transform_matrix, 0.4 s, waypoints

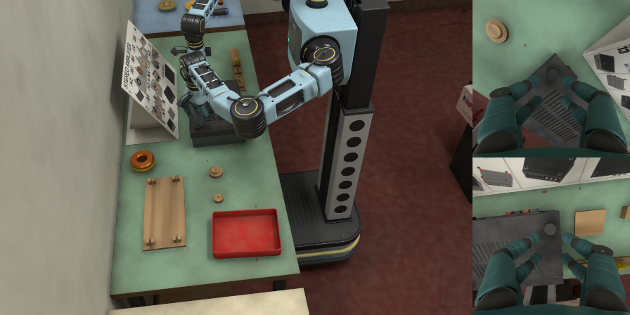R 446 -133 948, 0 0 -100, -9 -100 0, 31, tips 19 -23 131, 19 24 131, -19 23 131, -19 -24 131. L 454 93 947, 0 0 -100, 74 -67 0, 31, tips 18 24 131, 19 -23 131, -19 -23 131, -19 24 131. Base. Camera 413 1321 2030, -4 -68 -73, -99 10 -4
right matrix: 0.995 -0.095 0.002 0.446 -0.095 -0.995 -0.003 -0.133 0.002 0.003 -1.000 0.948; gripper: 0.031; thumb: 0.019 -0.023 0.131; index: 0.019 0.024 0.131; middle: -0.019 0.023 0.131; ring: -0.019 -0.024 0.131
left matrix: 0.672 0.741 -0.003 0.454 0.741 -0.672 0.001 0.093 -0.001 -0.003 -1.000 0.947; gripper: 0.031; thumb: 0.018 0.024 0.131; index: 0.019 -0.023 0.131; middle: -0.019 -0.023 0.131; ring: -0.019 0.024 0.131
base: 0.000 0.000 0.000

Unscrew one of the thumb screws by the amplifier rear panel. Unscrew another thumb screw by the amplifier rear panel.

right matrix: 0.987 -0.162 0.000 0.449 -0.162 -0.987 0.003 -0.131 -0.001 -0.003 -1.000 0.919; thumb: 0.019 -0.024 0.131; ring: -0.019 -0.023 0.131
left matrix: 0.804 0.594 0.001 0.451 0.594 -0.804 0.000 0.094 0.001 0.001 -1.000 0.918; thumb: 0.018 0.023 0.131; index: 0.019 -0.024 0.131
